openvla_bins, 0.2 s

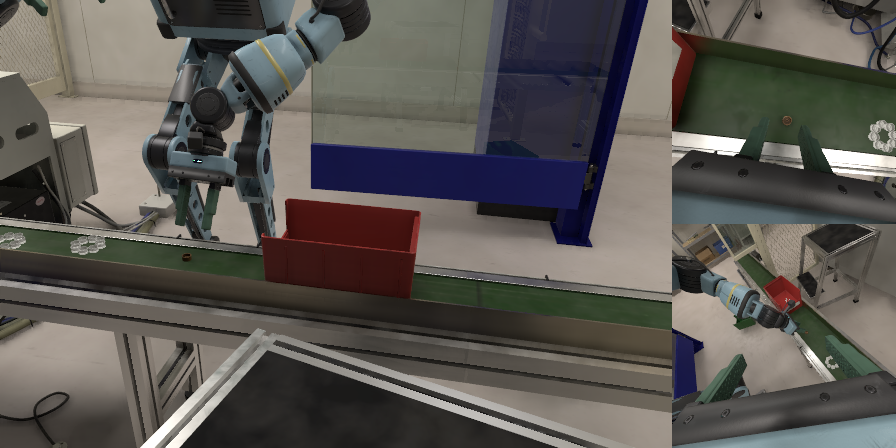R -476 -402 985, 70 71 -6, -54 47 -70, 110. L -259 -5 995, -16 99 -7, -96 -14 22, 42. Camera 912, 2 -90 -44

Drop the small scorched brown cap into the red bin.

128 128 128 128 128 128 255 124 130 131 128 129 128 96
